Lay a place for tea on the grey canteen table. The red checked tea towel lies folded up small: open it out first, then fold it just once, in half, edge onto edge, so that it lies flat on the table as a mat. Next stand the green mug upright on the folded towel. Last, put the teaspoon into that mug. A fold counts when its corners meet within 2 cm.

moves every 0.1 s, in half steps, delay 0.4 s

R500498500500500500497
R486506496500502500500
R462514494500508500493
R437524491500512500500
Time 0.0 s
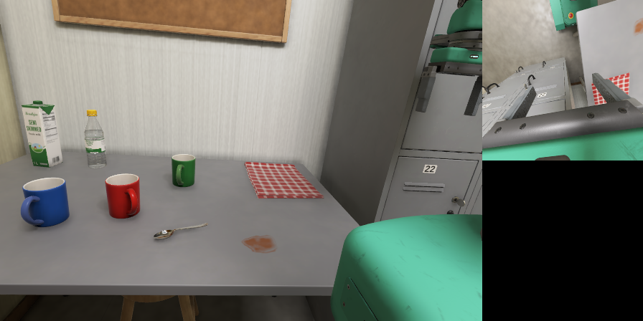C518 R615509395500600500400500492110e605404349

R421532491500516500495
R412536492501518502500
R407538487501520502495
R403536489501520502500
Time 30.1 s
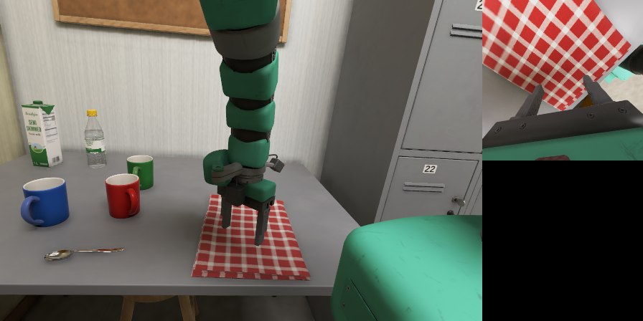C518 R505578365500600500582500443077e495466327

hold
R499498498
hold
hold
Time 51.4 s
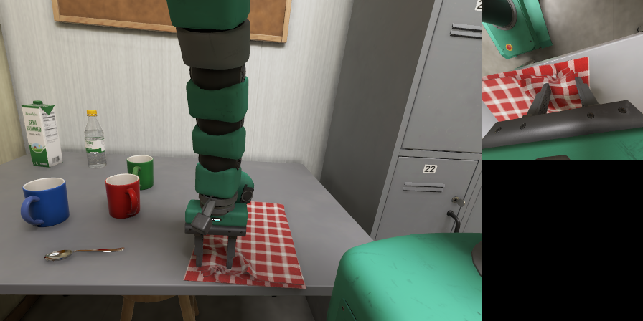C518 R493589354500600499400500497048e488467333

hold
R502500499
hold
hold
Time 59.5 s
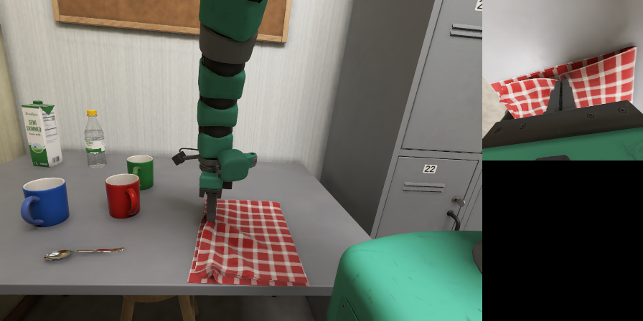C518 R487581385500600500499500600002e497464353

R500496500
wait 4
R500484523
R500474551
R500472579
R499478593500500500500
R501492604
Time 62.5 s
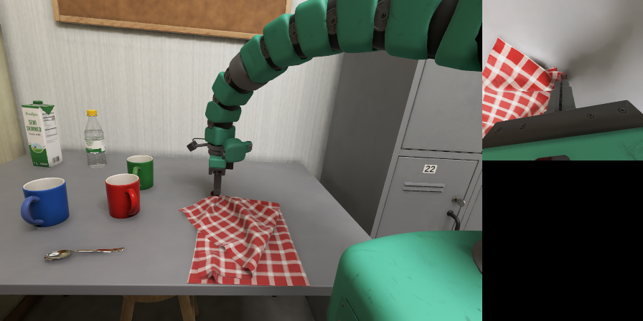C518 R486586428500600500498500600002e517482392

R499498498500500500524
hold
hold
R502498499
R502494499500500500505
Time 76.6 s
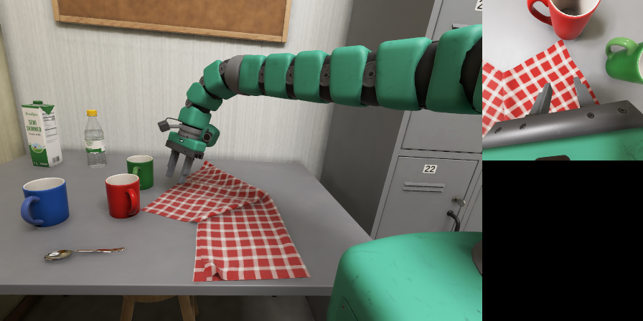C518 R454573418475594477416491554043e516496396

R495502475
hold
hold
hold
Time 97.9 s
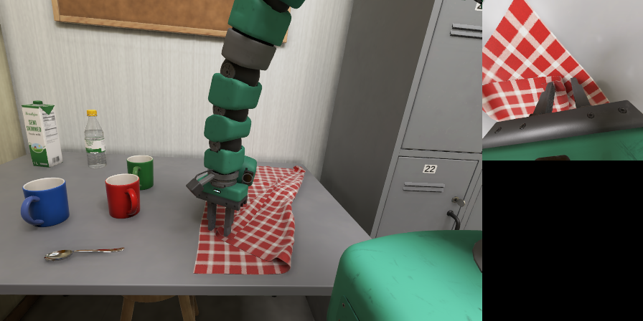C518 R493588382499600500409499542026e508464371

R500498500
hold
hold
R501496497
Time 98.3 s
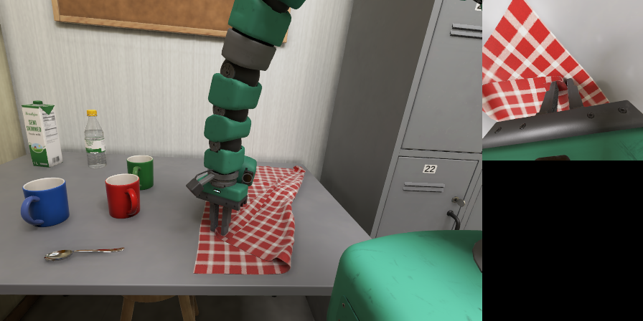C518 R493588382499600500409499542012e508464372

hold
R499498498
hold
hold
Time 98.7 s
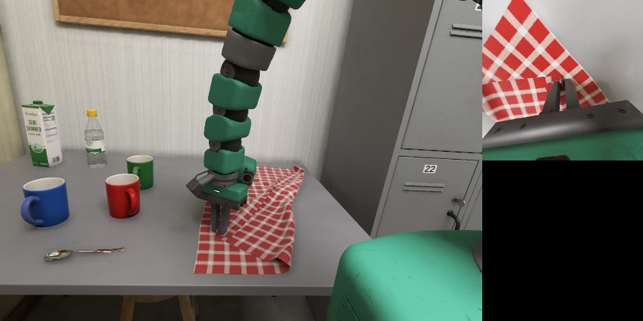C518 R493588383499600500409499542012e508464372

hold
R499498498500500500497
R499500498500500500490
hold
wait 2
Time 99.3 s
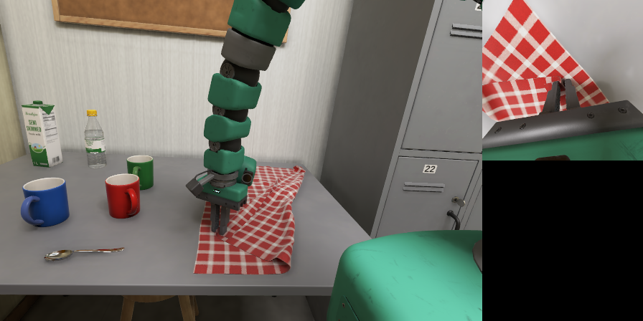C518 R492588382499600500409499542012e508464371

R500498500
hold
R502496499
R502492499
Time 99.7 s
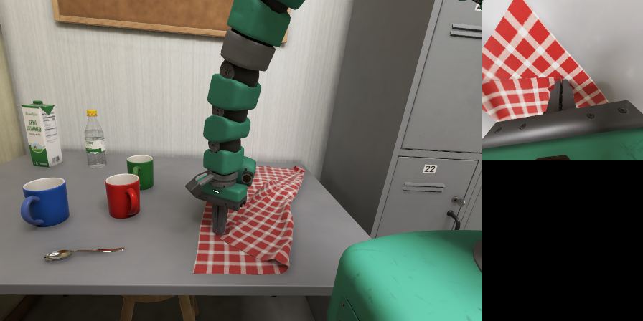C518 R492589382499600500409499542003e508464371

R502488499
R504480500
R507474500
R512468500
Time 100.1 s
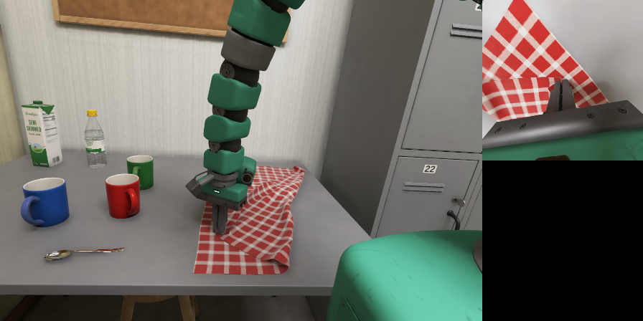C518 R492588382499600500409499542003e508464371

R516468500
R513478499
hold
hold
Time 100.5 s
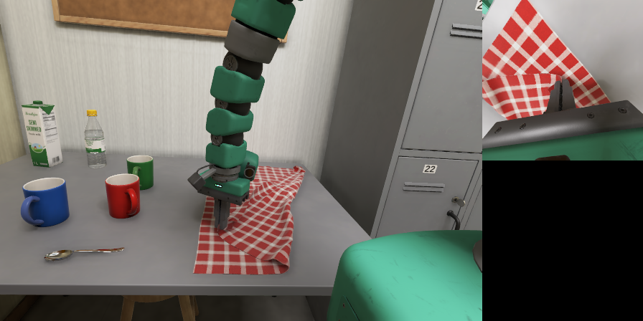C518 R494584382499600500409499542003e510461371

hold
hold
hold
hold
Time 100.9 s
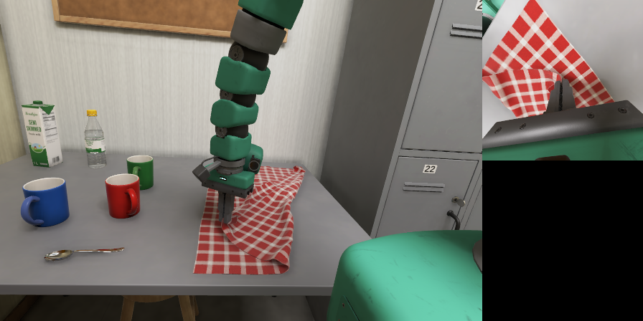C518 R496581382499600500409499542003e513457370

hold
R521482500500496500500
R546464499499494498500
R571454498499492498500
R583454495500490496500
R596460490496484493500
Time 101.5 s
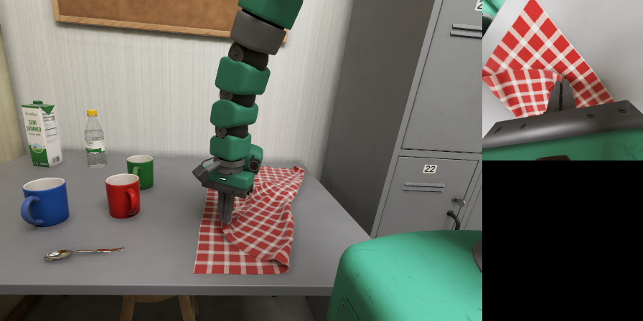C518 R495581382499600500409499542003e512457370

R600466485494480490500
R606472484493478488500e571474502
R606478479493480488500e568480502
R605486473493480488500e559486498
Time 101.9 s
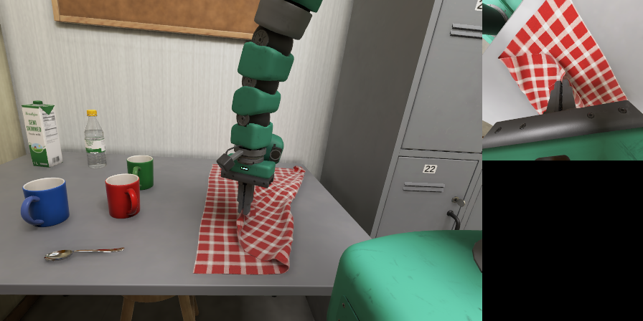C518 R509573382500600500407500537003e524449370

R603492470493480488500
R604500467493482488500
R603506463490482487500
R600514457490480487500
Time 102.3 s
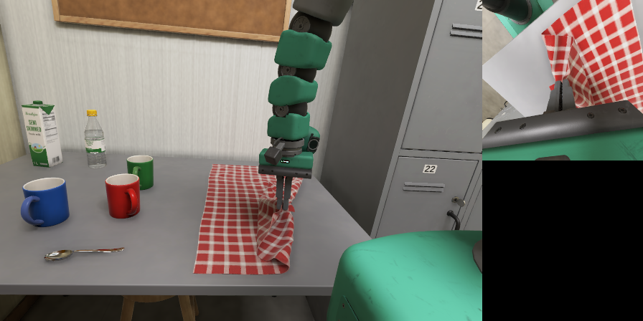C518 R531567379507600496403508523003e540443370

R598520457490480487500
R588530453491484489500
R576538455493488492500
R557536462494490494500
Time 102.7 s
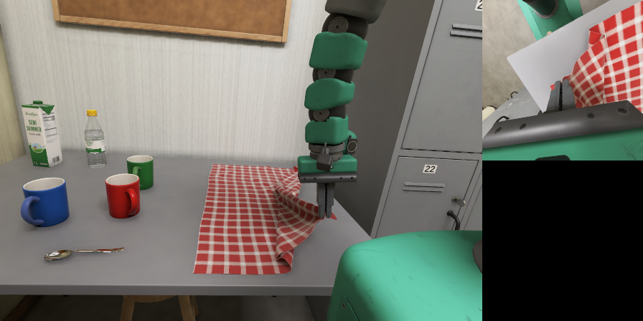C518 R553567372515599492402516508003e550442369

R538526473498492497500
R519514484
R506504494
R501498497
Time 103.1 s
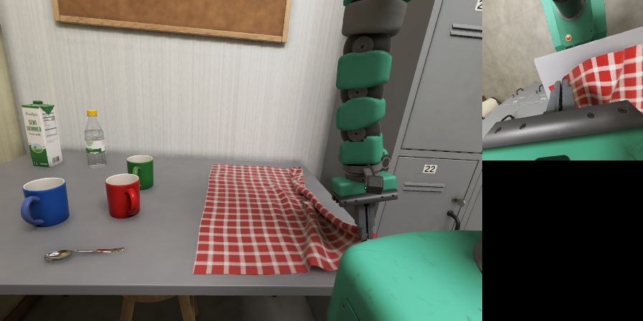C518 R572574362523597488403523495003e552449371

hold
hold
hold
R510516497
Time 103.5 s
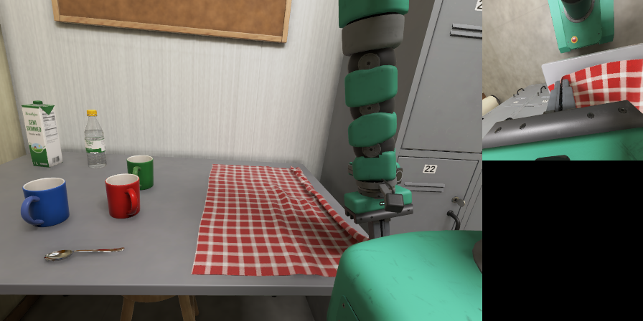C518 R577578359525596488403524492003e550455371

R518534494497500499500
R513542495
R502536496
R500520496
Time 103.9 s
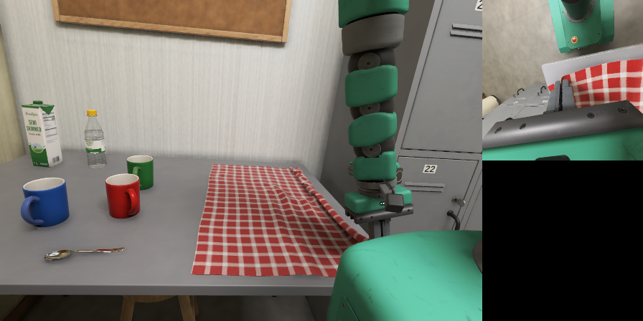C518 R577578359525596488403524492003e549455371

R501506497
hold
hold
hold
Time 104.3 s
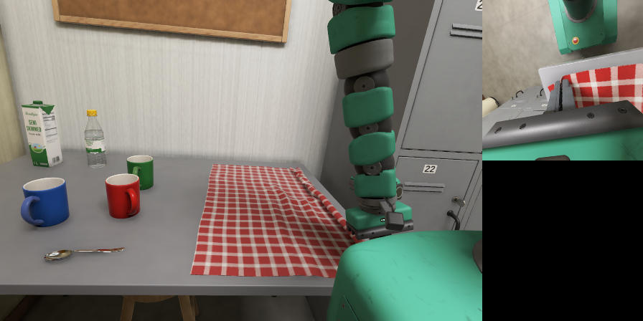C518 R579587358525596487403524492003e547465375

R500498500501498502521
R503498501
R519498501
R533498501
R536492502
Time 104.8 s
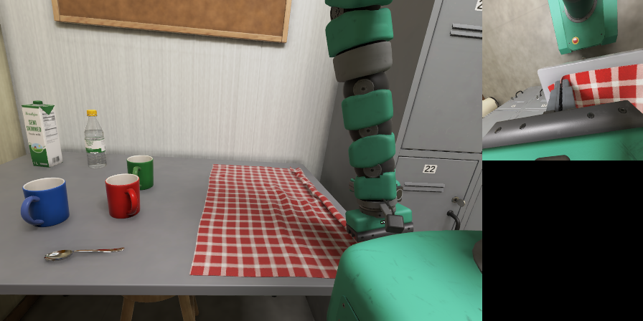C518 R579587358525596487403524491003e546466375

R530486503502500499500
R524478505
R511454510
R499434519501498502503e543422482
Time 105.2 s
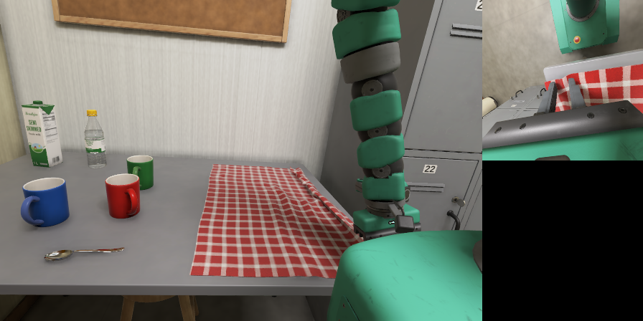C518 R584587358524596488403523491024e550466375

R493444527501486506500e537432483
R490470534501474509505e533460492
R488482542500468512500e537474499
R487484545501466513500e543476502
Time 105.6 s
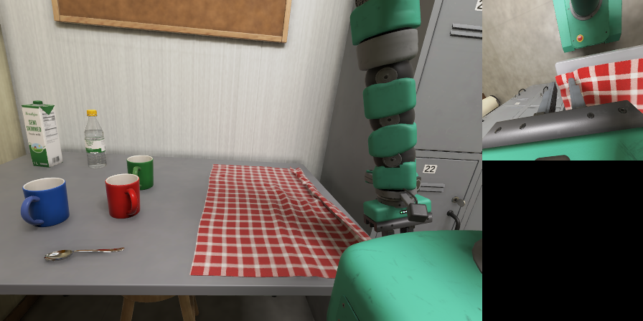C518 R588580360524596489403523491024e557460375

R484486549502466515500
R483486554504466514504
R484488556504466514500
R484488551503468512500
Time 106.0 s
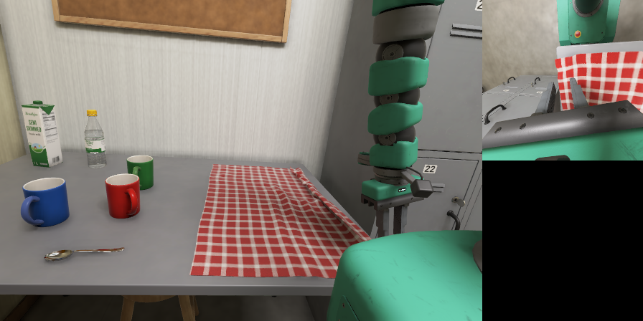C518 R585573368519598493405516473029e565449372

R484490549503468512500
R484492551504466514504
R488494551502466511500
R489494548502466508500
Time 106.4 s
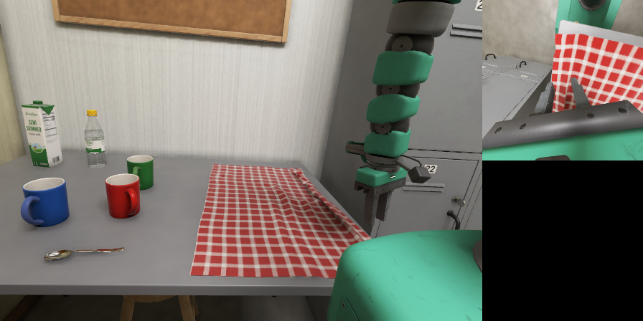C518 R582571379510600498414507449033e576445374

R490494546502466503500
R491496545501466502500
R492498542500464500500
R493500543502464499503
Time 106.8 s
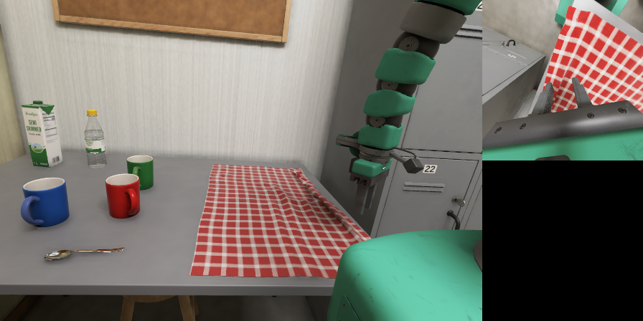C518 R579570390501600500429501429037e590446375

R492500542502464499500
R491502540502464499500
R495502542502464499500
R493504539500464500500
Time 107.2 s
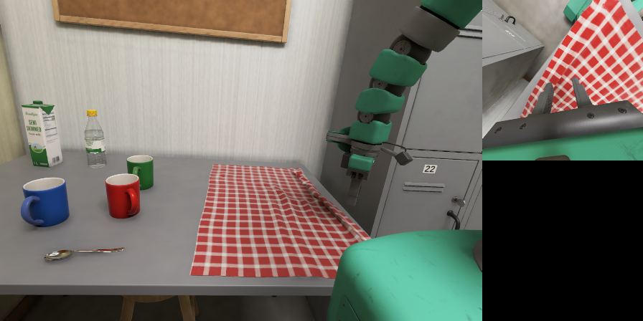C518 R577570400500600500450500413037e595450377

R493504543502466499500
R492502542502466499503
R494502541502464499500
R494502538502466499500
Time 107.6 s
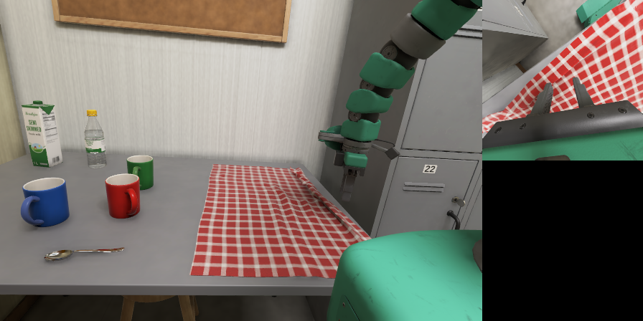C518 R575571409500600500475499403040e595454379

R495500526502478499500
hold
hold
hold
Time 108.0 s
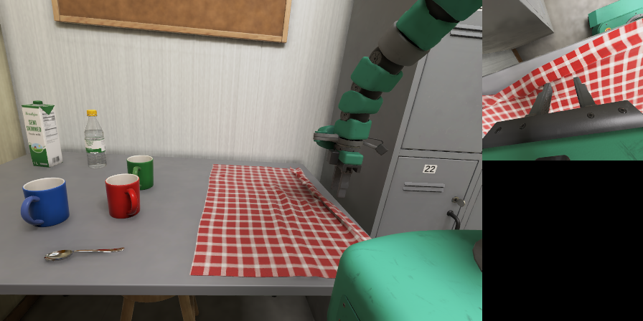C518 R574572418499600499501499400043e591458382

hold
hold
R500502521500496500500
R500508544500492500504
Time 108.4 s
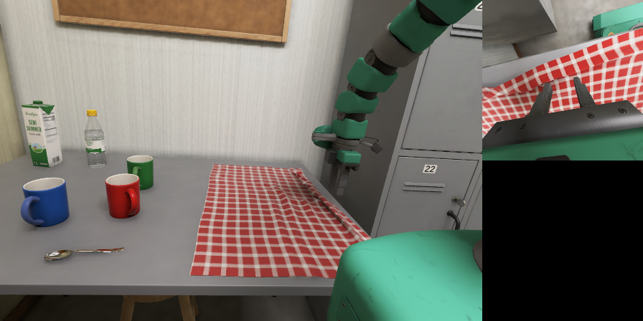C518 R573572420500600500508500400043e588459384

R501516564500490500500
R501518573502488499507
R500520583501484497500
R499522582502484499500
R499532566503490498500
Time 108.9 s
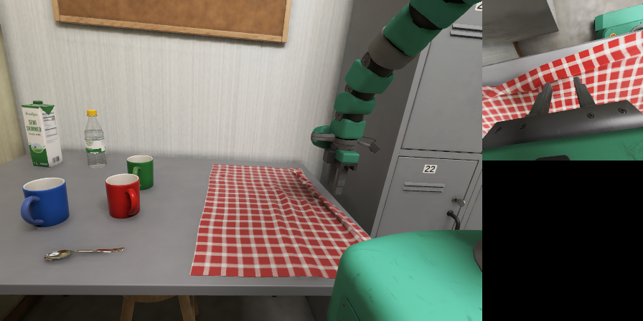C518 R573574425500600500510500401043e585461386

R502538547503496498500
R502536527
R502532511
R499524498
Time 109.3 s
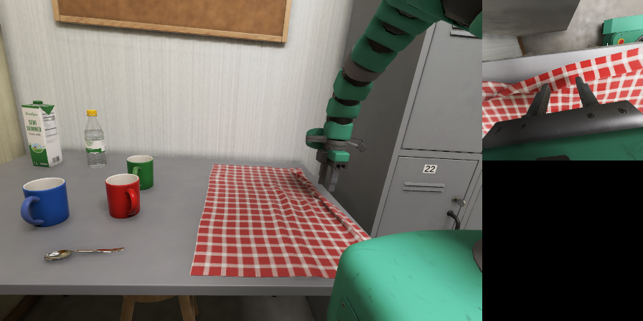C518 R573579441499600499520499402050e573471397

R502514499
R502506499
R500504500
hold
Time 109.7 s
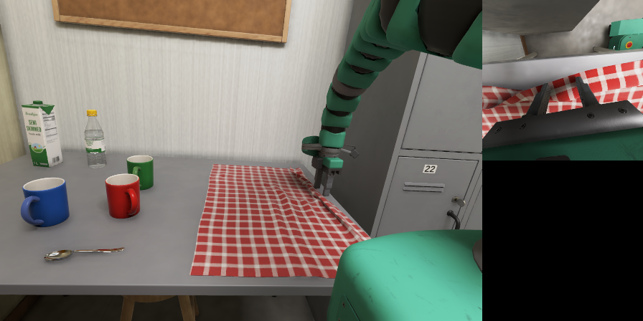C518 R573587448500600500522500403050e568480403

hold
hold
hold
hold
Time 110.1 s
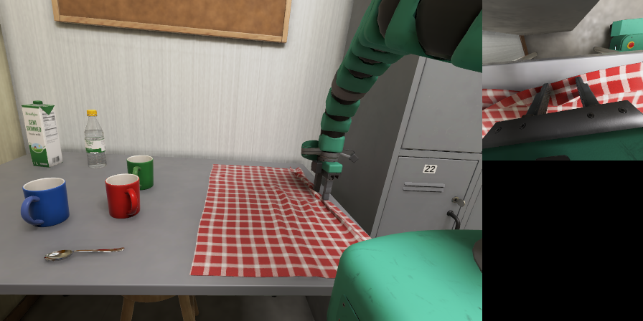C518 R574590448500600500522500403050e568482403

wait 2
R500502500500500500500
R504502500498502501500
R514500501498506501500
R523500500500508500500
R526500501500510500500
R527500503500510500500
R527500503499510498500
R527500503499510498500
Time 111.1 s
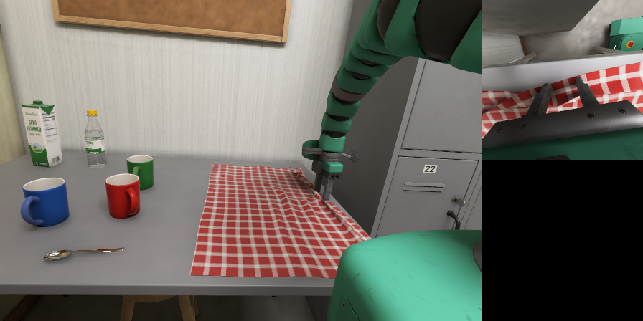C518 R575590448500600499520499402050e569483403

R525500504500510500500
R520500502
R511500498
R503500498
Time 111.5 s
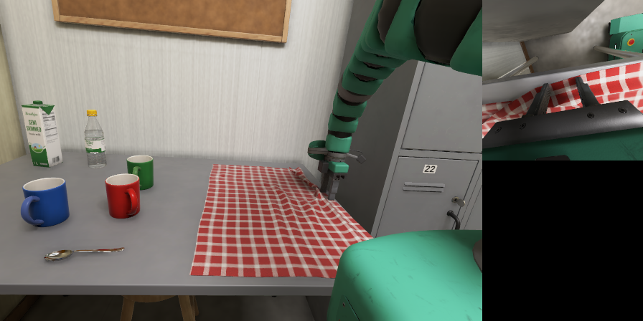C518 R580590448500600499513499401050e572484404

hold
hold
hold
hold
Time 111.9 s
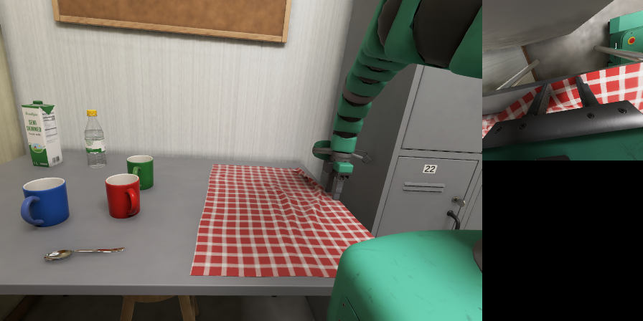C518 R584590449499600499509499400050e574485404

R497478499
R492456502502504499497
R482450513504512500500
R476460526508522502493
R470472536512528505500
R469480539512532505489
R469484539512534505500
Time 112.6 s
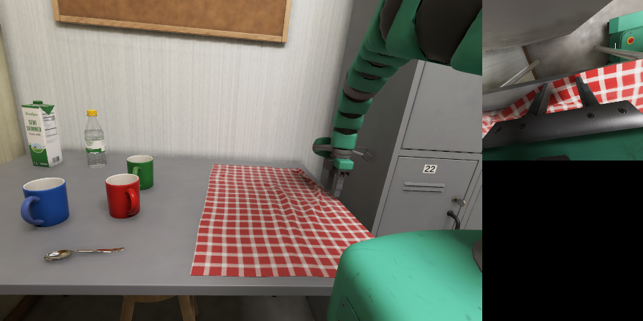C518 R583585449500600500508500400050e574481403

R469482542515534505497e467512496
R470480543515532505500e466514494
R469484542514532504496e467512499
R472488540514532504500
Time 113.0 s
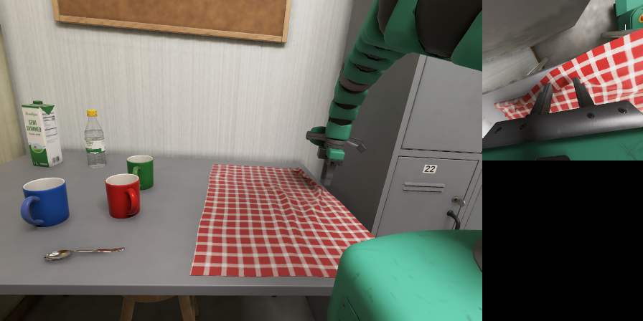C518 R577579456498600507488507401039e570479402

R470486541514532504496
R473488541514534504500
R472492540514534504496
R477494539515532505500
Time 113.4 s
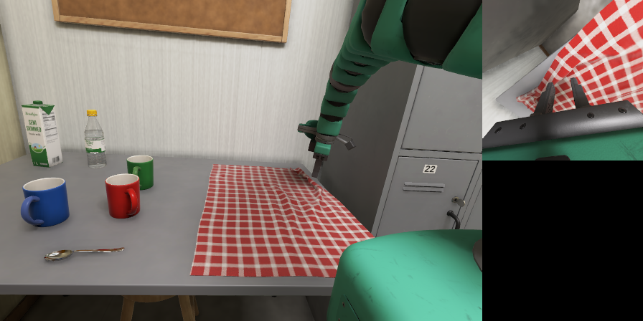C518 R570576465497599517464515408032e563481402

R477496539516530507497
R478498541515530510500
R476500542517530513497
R478504541517528513500
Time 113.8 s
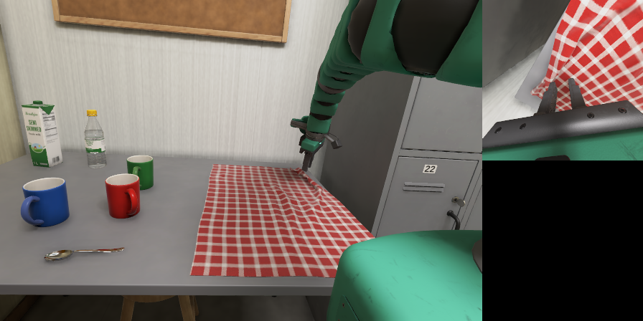C518 R564574474500596527442522422024e556485402

R479506540519528512496
R482508541517530513500
R485508541517530513497
R486508543519528512500
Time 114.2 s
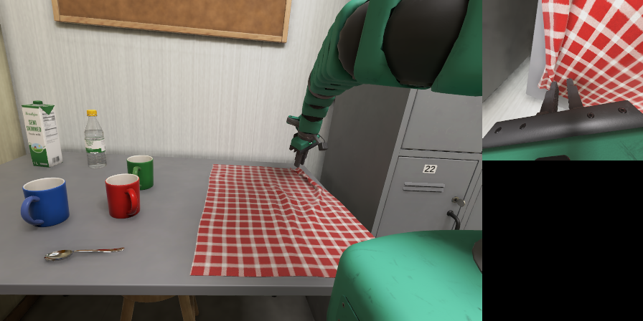C518 R559575484500593537424524440018e552490404

R485512541519528512500
R486512539517530513500
R485510541517530513496e488532512
R486514539518528510500e486528513
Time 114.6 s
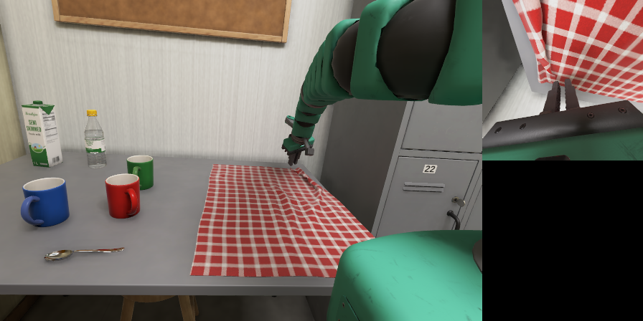C518 R555577493501588547411522461011e549498405

R489516532518526510500e487538505
R492528518511516507500e496536509
R497530511e504524511
R500524504e507516508
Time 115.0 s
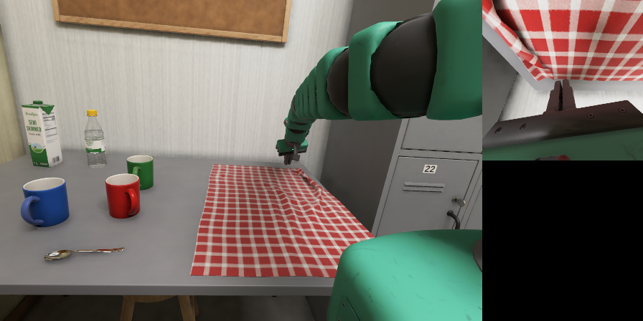C518 R551580501504582557403516484004e545507407

Re503502501
R501496497
hold
hold
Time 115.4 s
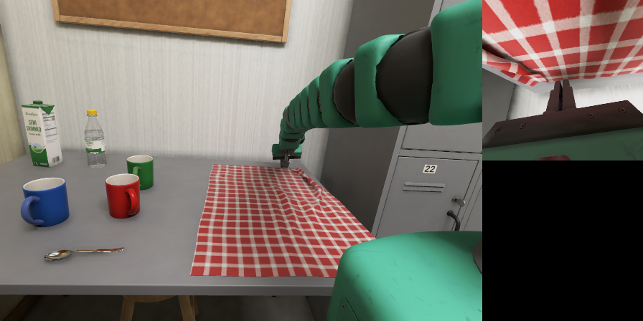C518 R550586507508578562401512498004e544514409

hold
hold
R501496497
hold
